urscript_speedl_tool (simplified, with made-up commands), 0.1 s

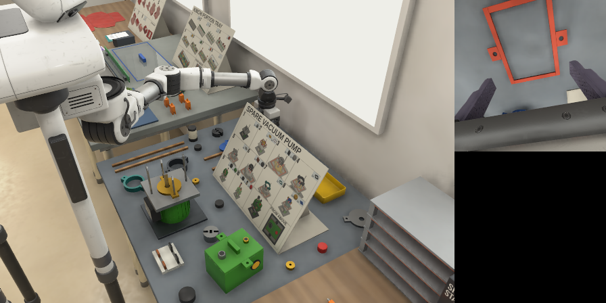R 125 890 1309, 0 100 0, 48 0 -88, 110. Base. Camera 953, -2 60 80, 100 3 0

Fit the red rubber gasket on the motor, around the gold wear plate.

speedl(in_tool([0.006, 0.003, 0.002, 0.00, 0.00, 0.00]), a=5)
rq_move(0)
set_base([0.000, 0.000, 0.00])
